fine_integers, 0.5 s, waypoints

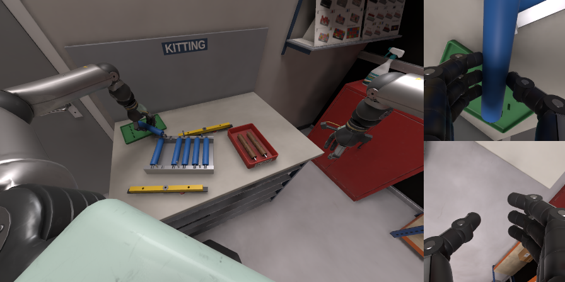R 677 -305 988, 6 -7 -100, 98 -19 8, 32, tips 0 -26 145, 23 24 146, 0 24 146, -23 24 147. L 522 580 958, 20 -1 -98, -98 9 -20, 24, tips 0 22 144, 23 -20 146, 0 -20 146, -23 -20 146. Base. Head 23 48. Camera 128 33 1479, 61 26 -74, 39 -92 0
67715,-30493,98836,23536,19317,11,3249,0,-2598,14516,2303,2421,14646,0,2421,14620,-2303,2417,14669,52168,58006,95789,-20121,22128,-2152,2441,0,2179,14393,2303,-2033,14635,0,-2032,14628,-2303,-2034,14630,0,0,0,3985,8366

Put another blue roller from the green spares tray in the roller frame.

67746,-30503,98813,23543,19318,25,3253,0,-2589,14524,2303,2454,14640,0,2452,14613,-2303,2428,14664,47972,45982,97210,-9854,29484,-1498,957,0,-1022,12664,2303,-255,14019,0,-149,13917,-2303,-250,14023,-2,4,3,3981,8366
